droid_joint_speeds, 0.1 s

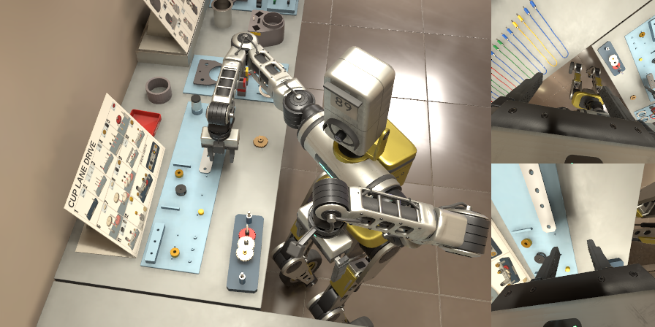R joints 84 94 -81 141 -87 91 -5, 261 -320 124, 0 0 -100, -80 61 0, 53. L joints -10 146 45 85 147 -110 35, 331 232 474, 0 0 -100, 0 -100 0, 110. Torso joints 427. Base. Camera 714 584 1482, -30 -50 -81, -85 52 -1

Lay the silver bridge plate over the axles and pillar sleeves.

[0.38, 0.69, -0.43, -0.33, -0.05, 0.04, -0.88, 0.52, 0.00, 0.00, 0.00, -0.01, 0.00, -0.01, 0.00, 0.00, -0.002, 0.000, 0.000, 0.00]
